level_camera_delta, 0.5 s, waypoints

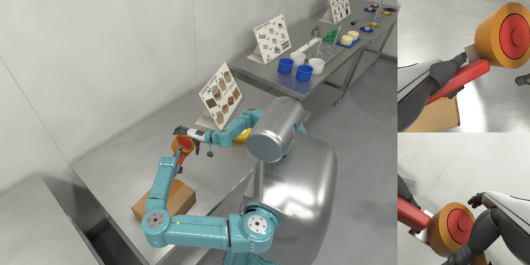R -102 915 862, -53 83 19, -71 -55 43, 96, tips 15 -28 114, 21 121 115, 4 122 115. L -104 987 747, 65 71 28, 75 -53 -39, 0, tips 64 -97 79, 21 -37 75, 4 -40 68. Base. Camera 1946, -3 70 72, 100 4 0

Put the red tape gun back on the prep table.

R498504500500500500500t500500500i500500500m500500500 L500499500502500500500t501501500i501500491m501498493 B500499500
